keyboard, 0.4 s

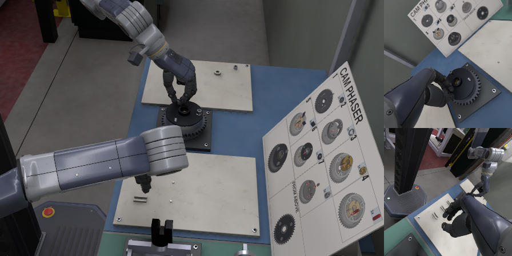R -66 688 561, 1 100 0, -28 0 96, 10, tips 15 35 125, 23 59 125, 6 60 125, -10 40 66, -21 39 60. L -3 730 881, 0 100 -1, -98 0 18, 2, tips 15 -37 125, 24 -54 125, 7 -56 125, -10 -40 64, -21 -39 57. Base. Camera 802, 3 69 73, 100 -4 0

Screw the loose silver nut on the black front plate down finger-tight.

R> w1 L> a1 f1 w1 e42 x2 thumb 0 -2 -1 index -1 1 0 middle -1 2 -1 ring 0 0 -4 little 0 -1 -3
